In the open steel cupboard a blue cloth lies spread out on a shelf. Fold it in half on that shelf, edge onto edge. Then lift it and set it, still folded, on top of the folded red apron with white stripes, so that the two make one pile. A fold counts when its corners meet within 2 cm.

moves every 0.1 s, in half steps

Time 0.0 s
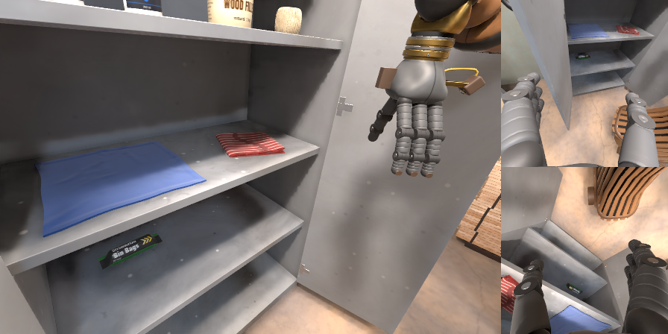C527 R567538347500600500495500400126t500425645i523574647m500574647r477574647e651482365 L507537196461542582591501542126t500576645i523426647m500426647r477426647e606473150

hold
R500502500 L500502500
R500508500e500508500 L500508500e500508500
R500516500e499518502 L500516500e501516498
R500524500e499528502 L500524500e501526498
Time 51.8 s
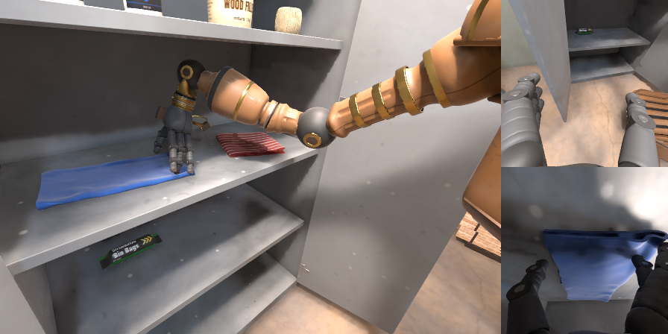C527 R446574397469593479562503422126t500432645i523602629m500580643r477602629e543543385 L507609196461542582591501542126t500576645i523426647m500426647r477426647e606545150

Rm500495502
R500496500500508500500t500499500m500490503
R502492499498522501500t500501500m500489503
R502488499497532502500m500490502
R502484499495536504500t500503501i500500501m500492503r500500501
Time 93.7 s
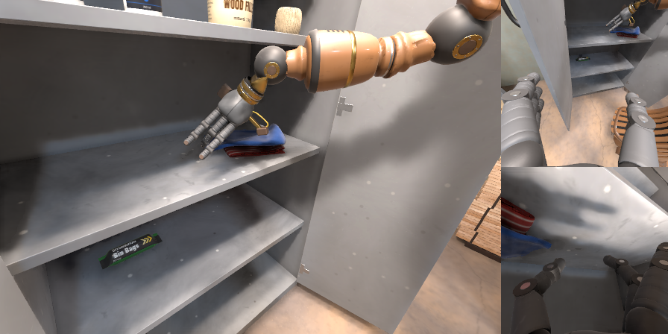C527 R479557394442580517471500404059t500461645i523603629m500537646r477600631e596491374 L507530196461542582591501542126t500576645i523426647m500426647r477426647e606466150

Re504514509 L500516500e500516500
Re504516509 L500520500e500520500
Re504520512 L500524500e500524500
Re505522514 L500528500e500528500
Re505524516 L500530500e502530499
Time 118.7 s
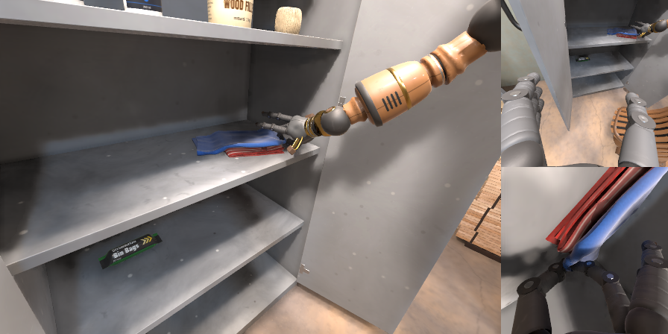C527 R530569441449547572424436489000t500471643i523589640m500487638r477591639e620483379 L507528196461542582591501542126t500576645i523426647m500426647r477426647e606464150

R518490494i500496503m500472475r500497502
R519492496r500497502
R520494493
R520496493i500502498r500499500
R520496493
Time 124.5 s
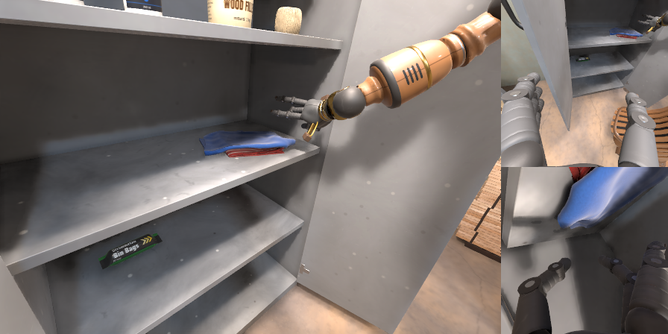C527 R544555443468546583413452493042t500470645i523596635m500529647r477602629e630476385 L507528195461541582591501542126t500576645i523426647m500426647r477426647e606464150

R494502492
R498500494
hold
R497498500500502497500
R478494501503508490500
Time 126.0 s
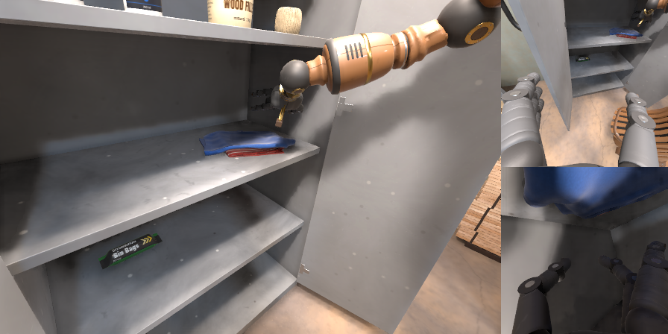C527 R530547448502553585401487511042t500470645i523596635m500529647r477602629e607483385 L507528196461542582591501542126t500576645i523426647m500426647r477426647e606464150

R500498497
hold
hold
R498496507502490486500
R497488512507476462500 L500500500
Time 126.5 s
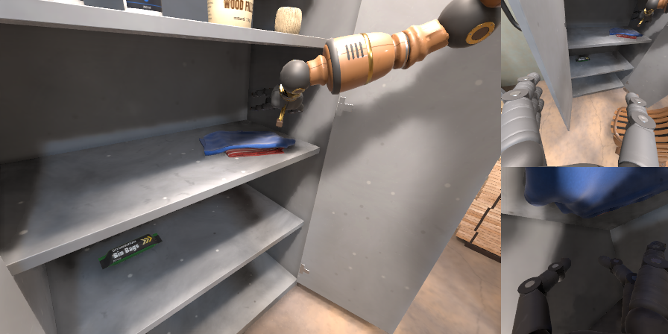C527 R530547449501552585401490508042t500470645i523596635m500529647r477602629e607483385 L507528196461542582591501542126t500576645i523426647m500426647r477426647e606464149

R495484516507466447500
R496482518508464441500
R494482519509466443500
R494484519509466443500
R495484516509468443500
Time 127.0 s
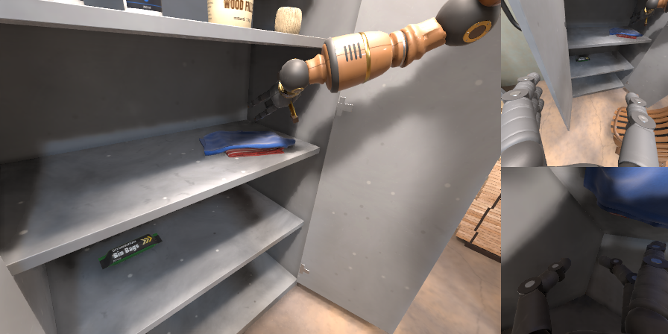C527 R528542454499545589412542478042t500470645i523596635m500529647r477602629e606482386 L507528196461542582591501542126t500576645i523426647m500426647r477426647e606464150

R496484518511468442500
R494488519508468441500
R496494521505470441500
R496498521504472439500
R494498522504472439500
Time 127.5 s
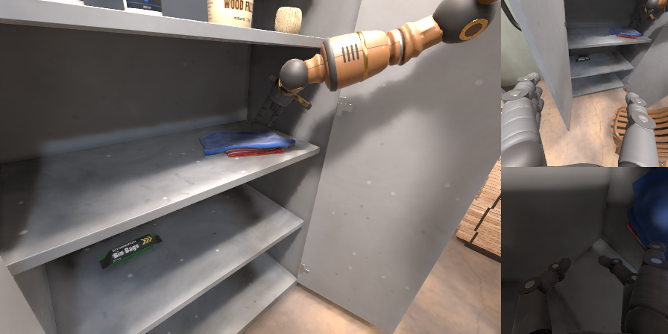C527 R527540459496540592458582462042t500470645i523596635m500529647r477602629e605481388 L507528196461542582591501542126t500576645i523426647m500426647r477426647e606464150

R494500522504472442500
R494500522504472442500
R497500522504472439500
R496498521504472439500
R496500515503480458500
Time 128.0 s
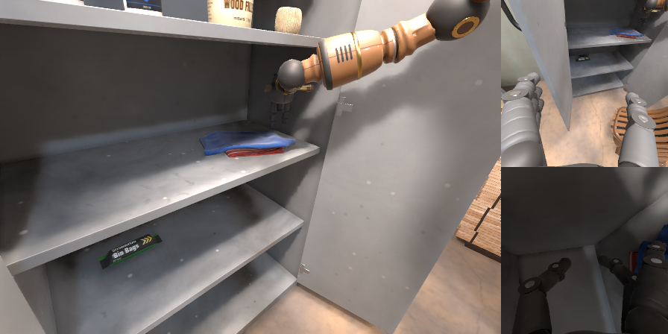C527 R525540465494539592519591463042t500470645i523596635m500529647r477602629e603480390 L507528196461542582591501542126t500576645i523426647m500426647r477426647e606464150

R499500508501490482500
hold
R502498499
hold
hold
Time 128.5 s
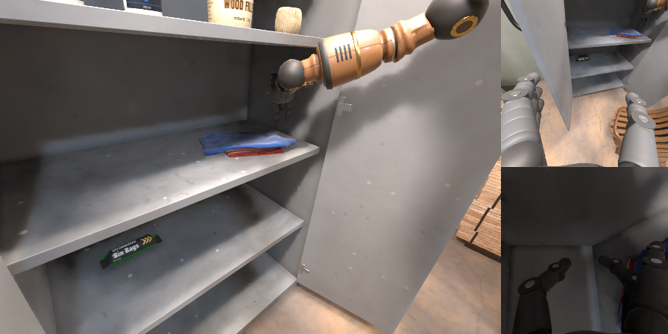C527 R525540466494539592528589464042t500470645i523596635m500529647r477602629e603479390 L507528196461542582591501542126t500576645i523426647m500426647r477426647e606464150

R497500492498512524500
R492500479495528564500
R487500470493538588500
R487500467494540595500
R487502467494542595500
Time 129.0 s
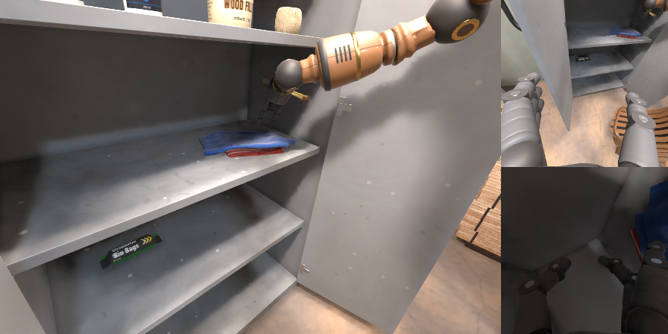C527 R523540461494540592476588460042t500470645i523596635m500529647r477602629e602482387 L507528196461542582591501542126t500576645i523426647m500426647r477426647e606464150

R486500468492542596500
R486500468492542596500
R489502468493540593500
R487504467490540593500
R483506465488540594500
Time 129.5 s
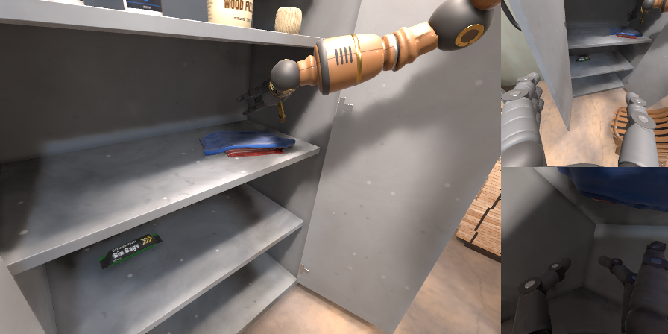C527 R519540451494541591403520484042t500470645i523596635m500529647r477602629e601485382 L507528196461542582591501542126t500576645i523426647m500426647r477426647e606464150

R482508463487540592500
R482510463486540591500
R482508463484542592500
R481510462484544592500
R482510463483544590500
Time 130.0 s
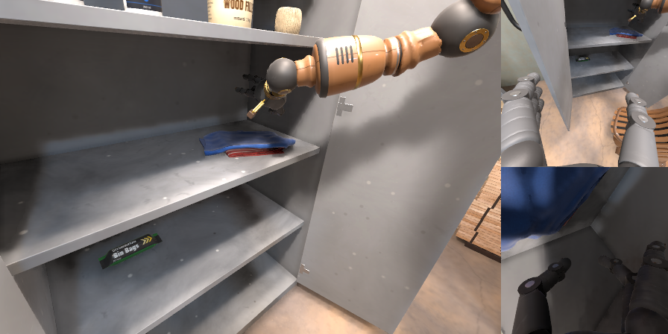C527 R514543441491547588425439525042t500470645i523596635m500529647r477602629e600488377 L507528196461542582591501542126t500576645i523426647m500426647r477426647e606464150

R482510463482544589500
R481510464481546587500
R479514463478548587500
R479518466477548585500
R480520467475548584500
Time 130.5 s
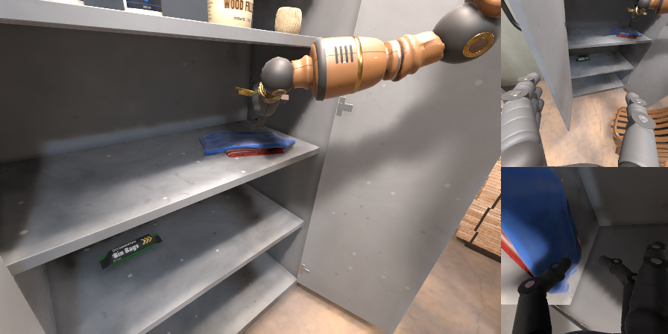C527 R508547431487554583509417555042t500470645i523596635m500529647r477602629e598490371 L507528196461542582591501542126t500576645i523426647m500426647r477426647e606464150

R481520464474552582500
R481518464473554580500
R479518466472554579500
R479518466472556579500
R486512475478542557500
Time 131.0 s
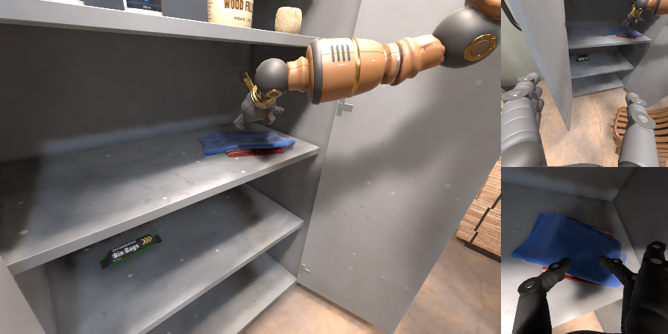C527 R503552421482563576584469545042t500470645i523596635m500529647r477602629e595492367 L507528196461542582591501542126t500576645i523426647m500426647r477426647e606464150

R494506489489520526500
R499500498
hold
hold
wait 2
L500502500
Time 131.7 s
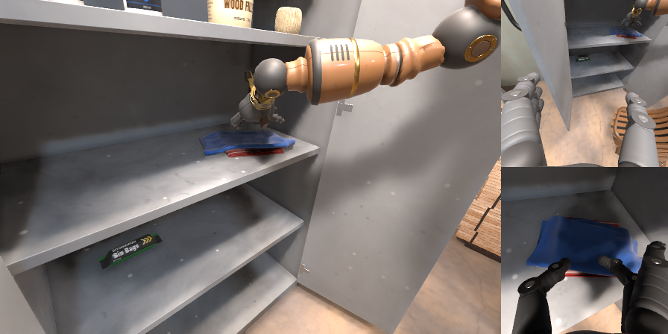C527 R502553420482564574590480539042t500470645i523596635m500529647r477602629e594492366 L507528196461542582591501542126t500576645i523426647m500426647r477426647e606464150

Re504506502 L500504500e500506500
L500508500e500510497
L500512500e500512497
Re505514506 L502516499e500516500
Re505516506 L502520499e500520500
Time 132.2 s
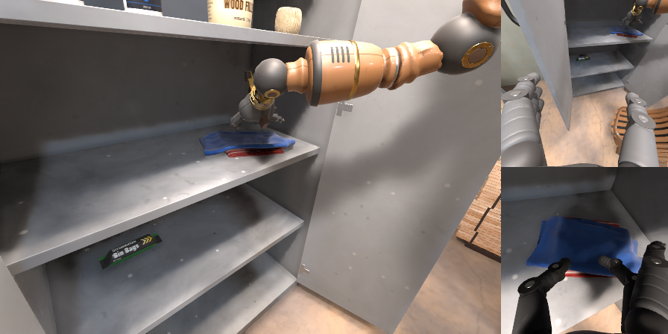C527 R502553420482564574590481539042t500470645i523596635m500529647r477602629e595495367 L507531196461542582591501542126t500576645i523426647m500426647r477426647e606467149

Re506520508 L500522500e500524500
R500498500e507524510 L500526500e500528500
Re507526512 L500528500e500530500
Re507528512 L501532502e500532500
R500498500e505530514 L501534502e500534500
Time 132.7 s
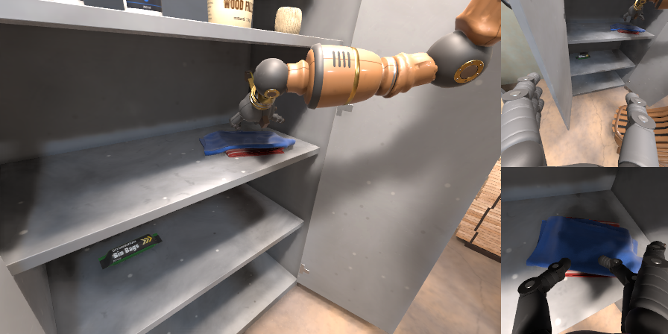C527 R502553420482564574590480539042t500470645i523596635m500529647r477602629e597502370 L507537196461541582591501542126t500576645i523426647m500426647r477426647e606475150

Re505532514 L500536500e500538500
Re505532516 L500538500e499538498
Re505534516 L500540500e500540500
Re503534518 L500542500e500542500
Re503534518 L500542500e498544501
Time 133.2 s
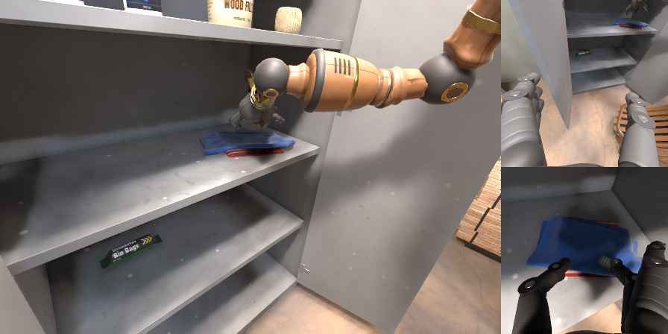C527 R502553420482564574590481539042t500470645i523596635m500529647r477602629e598511374 L507550196461542582591501542126t500576645i523426647m500426647r477426647e606486150

Re500532517 L500544500e500544503
Re500532517 L500544500e500544503
Re499532518 L500544500e500544503
Re499532518 L500544500e500544503
Re497530520 L500544500e500544503
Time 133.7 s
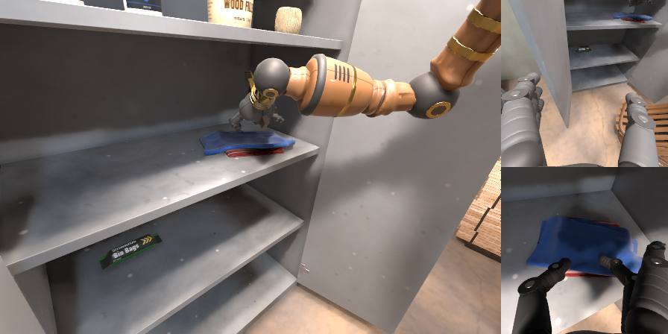C527 R502553420482564574590481539042t500470645i523596635m500529647r477602629e598520379 L507562196461541582591501542126t500576645i523426647m500426647r477426647e606498151

Re497530520 L500542500e500542500
Re496530521 L500542500e500542500
Re496530521 L502540499e500540500
Re494528519 L502540499e500540500
Re494528519 L500538500e500538500
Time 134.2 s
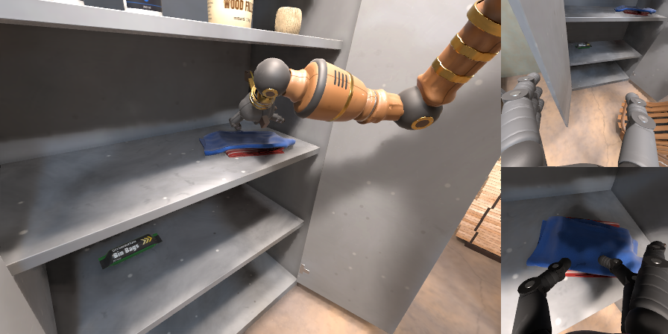C527 R502553420482564574590480539042t500470645i523596635m500529647r477602629e597528385 L507574196461541582591501542126t500576645i523426647m500426647r477426647e606509151

Re493528520 L500536500e500538497
Re493528520 L500532500e501534494
R500500500e493526520 L500530500e501532492
Re493522518 L500528500e501528494
Re494518515 L501524502e500526497
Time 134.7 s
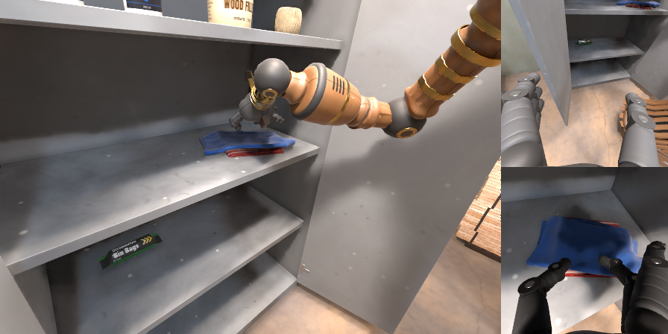C527 R502553420482564574590481539042t500470645i523596635m500529647r477602629e595535390 L507583196461542582591501542126t500576645i523426647m500426647r477426647e606519150

Re496514511 L501522502e500522500
Re496512508 L502518499e500520500
L502514499e500516500
L500512500e500512500
R500502500 L500508500
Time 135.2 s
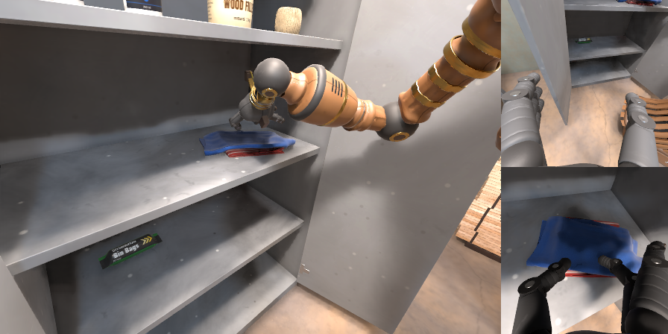C527 R502553420482564574590480539042t500470645i523596635m500529647r477602629e594538392 L507587196461541582591501542126t500576645i523426647m500426647r477426647e606523149

hold
hold
hold
R477504530497496490500t500496500m500503500
R453506558494494479500m500504500
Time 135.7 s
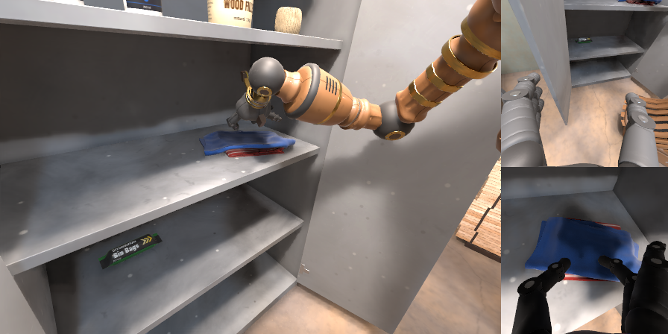C527 R499554424484566573588476541044t500468645i523596635m500530647r477602629e592537393 L507587196461541582591501542126t500576645i523426647m500426647r477426647e606524149

R442508569495494476500t500494500m500506500
R442510569493494478500t500496500m500504500
R443508568493494478500t500494500m500506500
R445506567493494478500t500496500m500504500
R447508563494494479500t500493500m500507500
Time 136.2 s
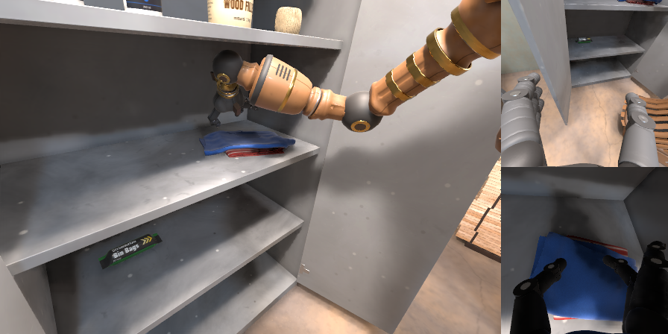C527 R483556443496573568579461547058t500462645i523596635m500537647r477602629e571533392 L507588196461542582591501542126t500576645i523426647m500426647r477426647e606524149

R449512559496496481500t500496500m500503500
R459518549498496487500t500495500m500504500
R468522537498496491500
R476526531
R479530526
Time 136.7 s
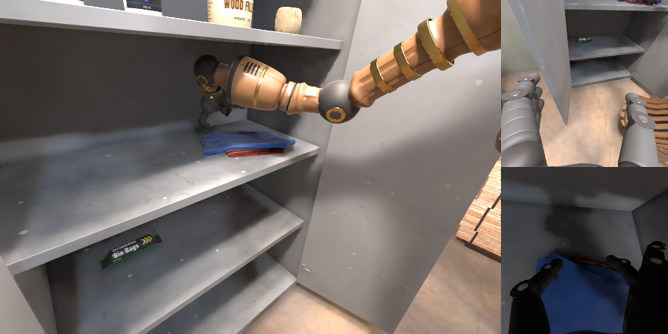C527 R474561453502575566574454550067t500457645i523596635m500542647r477602629e554527388 L507588196461542582591501542126t500576645i523426647m500426647r477426647e606524149

R481534522
R483530520
R491518512
R497504502 L500500500
hold
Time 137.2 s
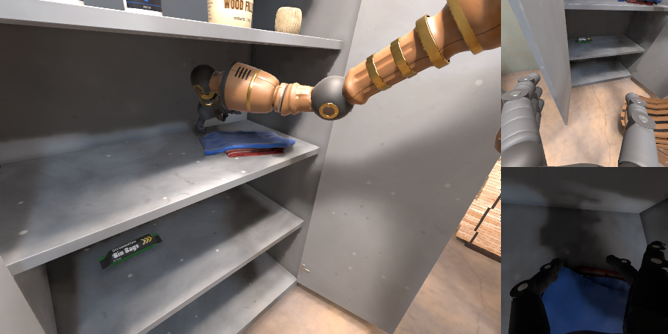C527 R471567457501575567574454550068t500456645i523596635m500542647r477602629e550525387 L507588196461542582591501542126t500576645i523426647m500426647r477426647e606524150

hold
R499508496
R498516494
R500516493
R499512496
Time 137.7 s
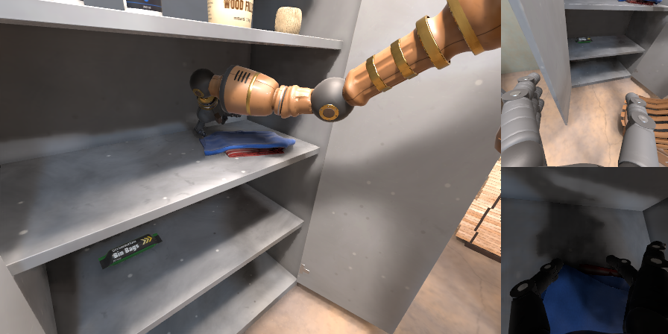C527 R471570456501575567574454550068t500457645i523596635m500542647r477602629e550526386 L507588196461542582591501542126t500576645i523426647m500426647r477426647e606524150

R499510498
R500510500
hold
hold
hold
R499504498t500497501
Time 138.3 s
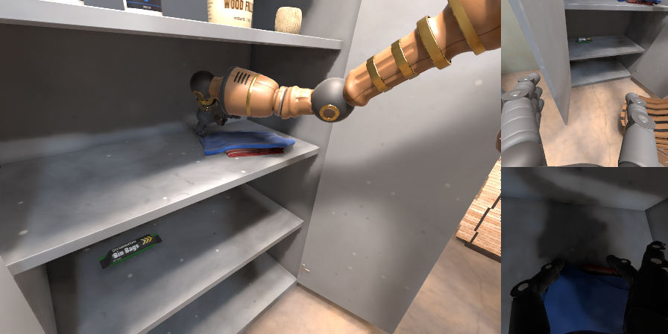C527 R470571456501575567574455550066t500458644i523596635m500542647r477602629e549526385 L507588196461541582591501542126t500576645i523426647m500426647r477426647e606524150

R495504494
R494504492t500496501
R493504490t500495501
R493504490
R491504492t500494500
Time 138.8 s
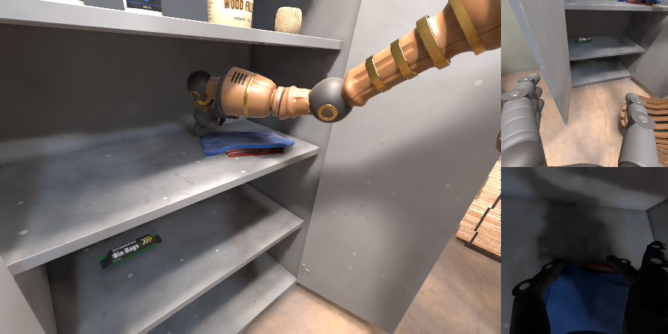C527 R469571454501575567574455550065t500459645i523596635m500542647r477602629e548526384 L507588196461541582591501542126t500576645i523426647m500426647r477426647e606524150

R491504492t500494500
R491504492t500493500
R495504494
Rt500493500
hold
hold
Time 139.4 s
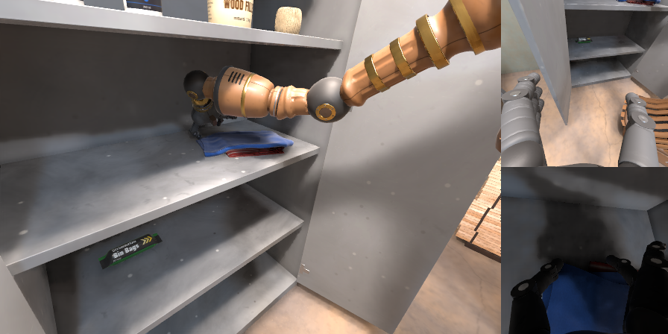C527 R467571453501575567574455550067t500457645i523596635m500542647r477602629e546526383 L507588196461541582591501542126t500576645i523426647m500426647r477426647e606524150

R500504493
R499504488t500494500
R499504486
R499504486
hold
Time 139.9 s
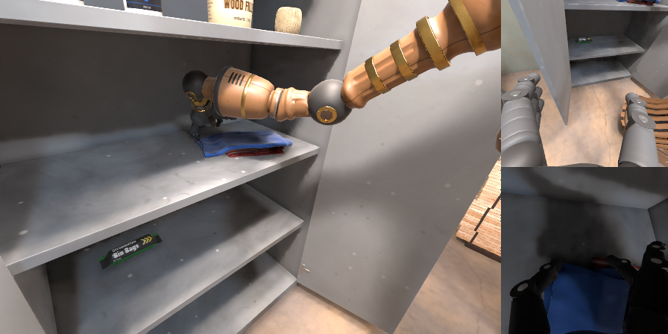C527 R467571450501575567574455550069t500455645i523596635m500542647r477602629e547527382 L507588196461541582591501542126t500576645i523426647m500426647r477426647e606524150

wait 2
Rt500496500
R500498497
R500484497
R503474498500500500500
R509468496501500504500t500501500
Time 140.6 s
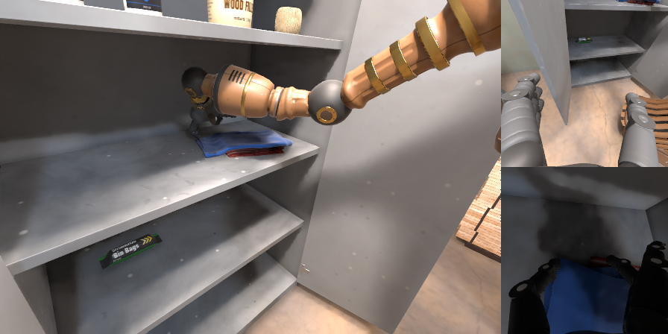C527 R467568449501575567574455550072t500452645i523596635m500542647r477602629e547527382 L507588196461542582591501542126t500576645i523426647m500426647r477426647e606524150

R524466489503498510500t500503500
R541466484506498515500t500504500
R553468477506498518500
R560472473504500519500
R562476466506502518500t500499500m500502500
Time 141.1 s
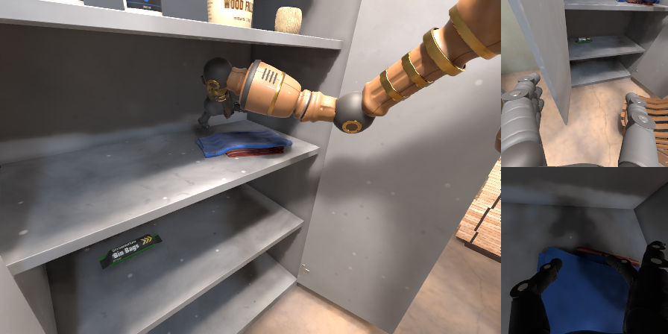C527 R478559444489571570579463549069t500456645i523596635m500542647r477602629e567533390 L507588196461542582591501542126t500576645i523426647m500426647r477426647e606524150

R565482463506508515500
R568488461504512512500t500497500m500504500
R568492461504514509500
R568492461504514509500t500496500m500504500
R568492461504514509500
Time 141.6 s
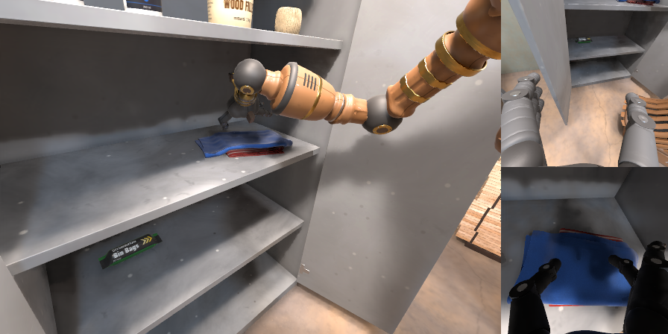C527 R496555433488566575587471540075t500453645i523596635m500546647r477602629e587534396 L507588196461542582591501542126t500576645i523426647m500426647r477426647e606524150

R554494469503512508500
R528496487
hold
hold
hold
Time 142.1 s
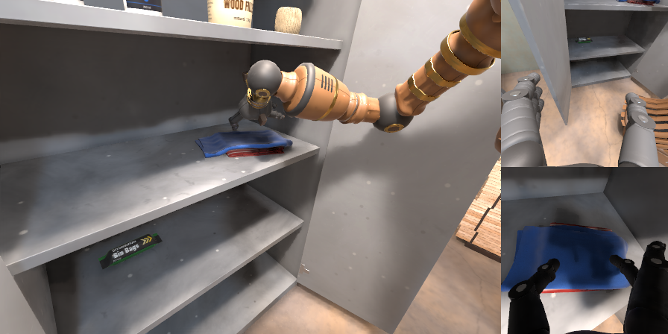C527 R503555430489564576590474535079t500451645i523596635m500547647r477602629e593533398 L507588196461542582591501542126t500576645i523426647m500426647r477426647e606524150

R472508516490502500500t500498500m500502500
R444516532482504499500t500497500m500503500
R432520539476504498500
R431520537477504500500t500496500m500503500
R435518537477504500500
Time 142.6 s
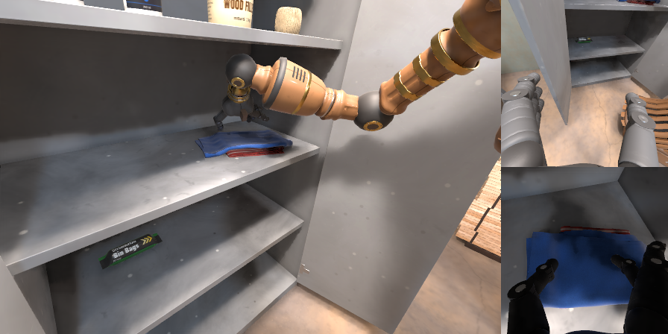C527 R490559437493575565591478535084t500448645i523596635m500550647r477602629e578533395 L507588196461542582591501542126t500576645i523426647m500426647r477426647e606524150

R439518536479502498500m500503500
R445518534482502499500m500502500
R453520531484504499500
R463520528486504498500
R472522523488504497500t500499500
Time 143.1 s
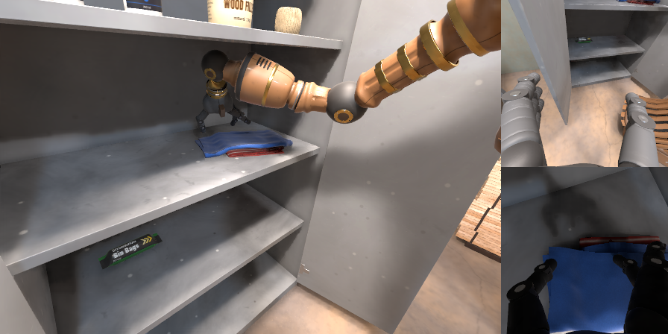C527 R476565446497586551592482535088t500446645i523596635m500552647r477602629e559527392 L507588196461542582591501542126t500576645i523426647m500426647r477426647e606524150

R477522522489504498500
R478520521490502497500
R487512512
hold
R500498500500500500500
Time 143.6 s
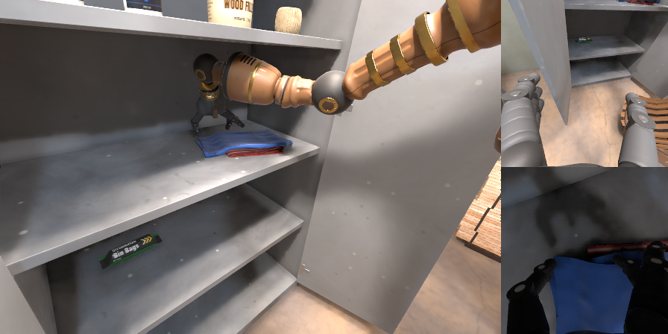C527 R471569449500589545592482535089t500446645i523596635m500552647r477602629e551523390 L507588196461542582591501542126t500576645i523426647m500426647r477426647e606524150

hold
hold
R501508502500502500500t500499500m500501500
R501514504
R501516504500502500500
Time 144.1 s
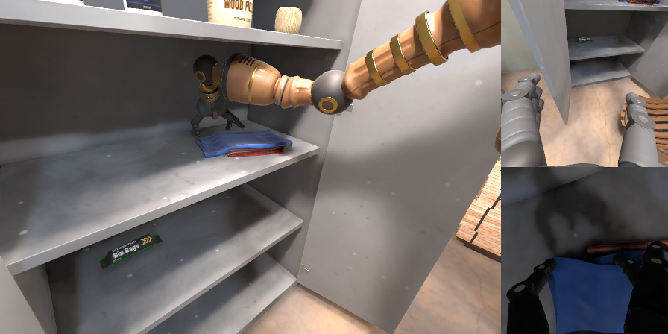C527 R471571450500589545592483534090t500446645i523596635m500553647r477602629e550523390 L507588196461542582591501542126t500576645i523426647m500426647r477426647e606524150

R501514502
R500510500
R500508500
R500506500
hold
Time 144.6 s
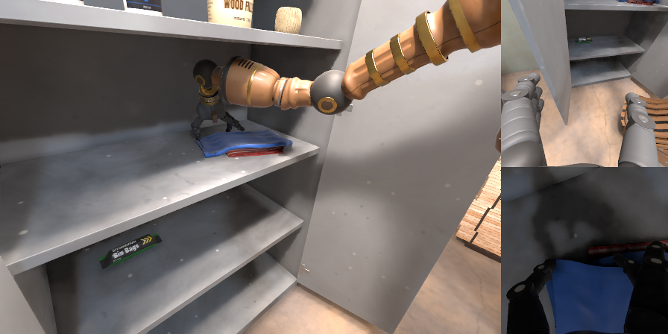C527 R471573450501589545593482533091t500445645i523596635m500554647r477602629e549523389 L507588196461541582591501542126t500576645i523426647m500426647r477426647e606524150

hold
R500504500500500503500t500498500m500501500
R499504498t500495499m500504499
R499504498498498501500t500494499
R498504497497496502500t500493499m500505500
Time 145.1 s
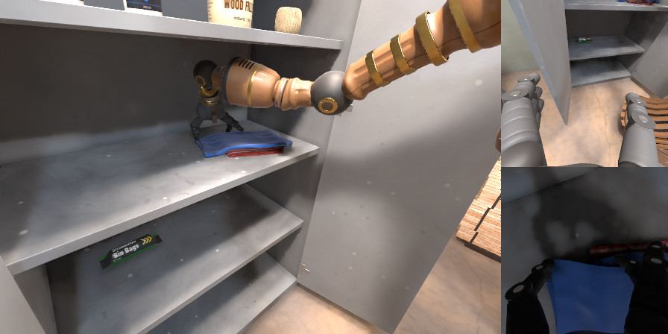C527 R471573450499589545592483535097t500442645i523596635m500557646r477602629e550523389 L507588196461541582591501542126t500576645i523426647m500426647r477426647e606524150

R498502497t500493499m500506500
R498502497500498503500t500497500m500504500
R496504495500496503500t500497500m500507500
Rm500506500
R499502498m500505500
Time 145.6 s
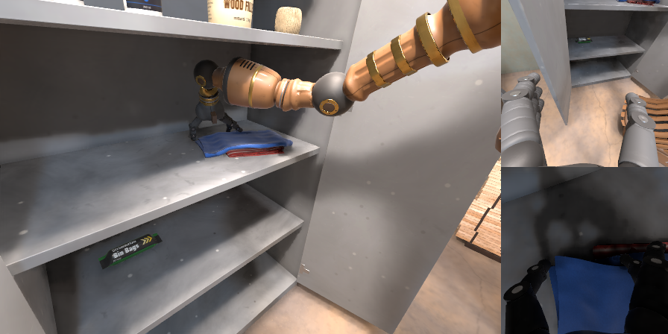C527 R470573449497589545592485537110t500436644i523596635m500564646r477602629e550524389 L507588196461541582591501542126t500576645i523426647m500426647r477426647e606524150

R500502500498500501500
hold
Rt500500501m500501501
R500500500m500500501
R501490502498500504500
R502480503t500507501i500506495m500492502r500499501
R508482507500504500500t500520502i500504497m500470502r500496504
